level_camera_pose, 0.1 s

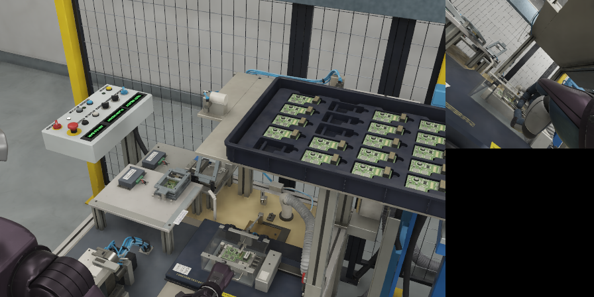R 0 1141 986, 28 75 60, 31 -66 69, 0, tips 15 30 91, 16 45 92, 6 38 52, -8 36 47, -19 35 43. Camera 1212, 0 57 82, 100 0 0
R500785496528575560531434569000t500500500i500500500m500500500r500500500l500500500

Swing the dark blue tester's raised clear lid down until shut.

R500785497528575560531434569006t500494500i499505499
